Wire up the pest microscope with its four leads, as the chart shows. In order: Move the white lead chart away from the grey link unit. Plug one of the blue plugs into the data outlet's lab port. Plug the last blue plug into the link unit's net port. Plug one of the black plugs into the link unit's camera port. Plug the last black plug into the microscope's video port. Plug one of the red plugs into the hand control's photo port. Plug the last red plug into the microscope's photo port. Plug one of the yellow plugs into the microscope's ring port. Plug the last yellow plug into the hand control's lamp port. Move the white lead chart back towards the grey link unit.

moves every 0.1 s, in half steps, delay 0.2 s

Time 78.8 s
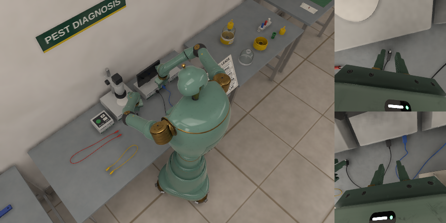C558 R490919569492599507572502569034e555826573 L441951531497600508596501529028e447861463

L500518500501500502472
hold
hold
hold
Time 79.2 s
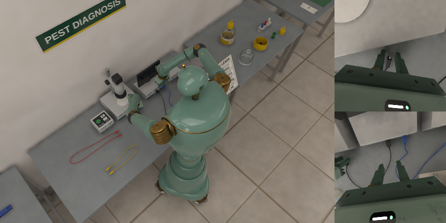C558 R490919569492599507572502569034e555826573 L441957531496600509596501529005e452864465

R500498496 L502496499
R499500483496500506500 L502474499
R497504469493500514504 L504452500502498495500e456470485
R495506445489502525500 L528440505508490479500
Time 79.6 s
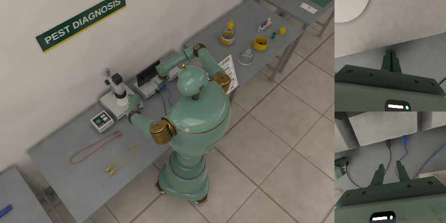C558 R490918568491599506572502569034e556826573 L441957531496600509596501529003e449863464

R491506427484502533500 L557442510513482461500
R491508416481502537500 L574450513518478448500
R491506416481502537500 L582460516524474441500
R491504425482504534500 L582464518528472441500
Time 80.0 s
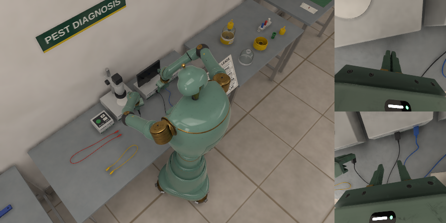C558 R489920556472596497571523567038e564831574 L449945533514598517591481537003e440859457

R494504437484504529500 L581462519534474443500
R497504453487502521500 L579460519536474444500
R499500468491502515500 L572458518536474449500
R500500480495502509500 L559464515531478457500
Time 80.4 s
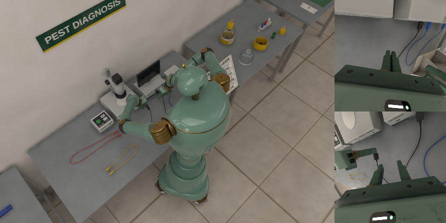C558 R488921541452586487565546561038e572841574 L467937537545578542566439543003e439868445

R500500489498500505500 L542474512524482470500
L526484508516488482500
L512492503509494491500
L506498499505498496500
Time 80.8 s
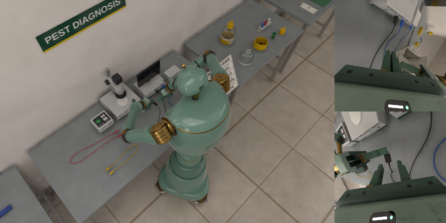C558 R488921537446583484562551559038e574843573 L478930540556554563540416536003e444877437

hold
hold
hold
hold
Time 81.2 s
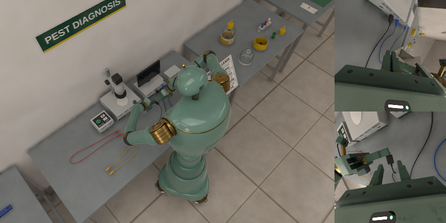C558 R488921537446583484562551559038e574843573 L479930541556550566537414534003e445878436

B500501500
B500508500
B500520500
B500531500
B500539500
